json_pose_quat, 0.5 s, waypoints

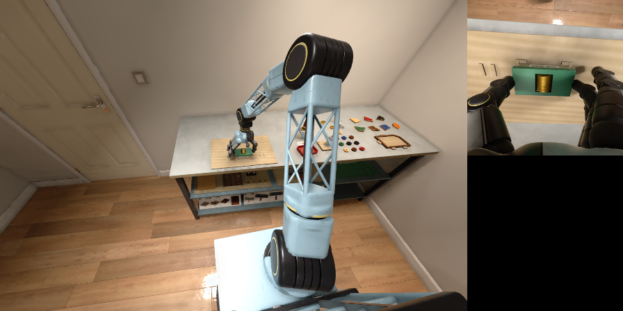R 702 3 60, 0 2 -100, 6 100 2, 110, tips 0 -71 176, 30 95 176, 0 62 178, -30 95 176. Camera 16 189 805, 66 -12 -75, -18 -98 0
{"arm": {"position": [0.702, 0.003, 0.060], "rotation": [0.001, 0.030, 1.000, 0.008], "gripper": 0.110, "thumb": [0.000, -0.071, 0.176], "index": [0.030, 0.095, 0.176], "middle": [0.000, 0.062, 0.178], "ring": [-0.030, 0.095, 0.176]}}

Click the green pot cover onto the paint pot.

{"arm": {"position": [0.702, 0.002, 0.056], "rotation": [0.000, 0.030, 0.999, 0.010], "gripper": 0.112, "thumb": [0.000, -0.072, 0.176], "middle": [0.000, 0.064, 0.179], "ring": [-0.030, 0.095, 0.175]}}
